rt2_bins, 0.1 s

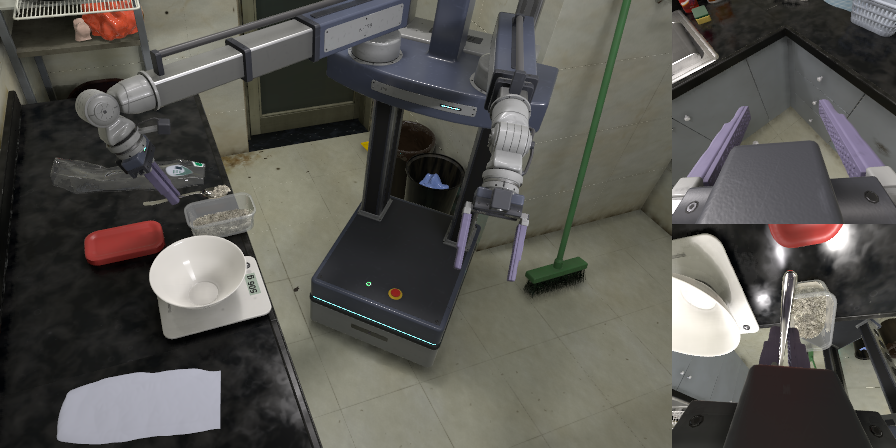R 691 -372 156, -22 36 -91, -86 -51 0, 8. L 666 279 236, 81 14 -57, 17 -99 0, 80. Camera 1329 259 901, -67 -27 -69, -41 91 5

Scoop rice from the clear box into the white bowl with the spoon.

0 144 134 128 129 127 125 255 128 128 128 128 128 128 0
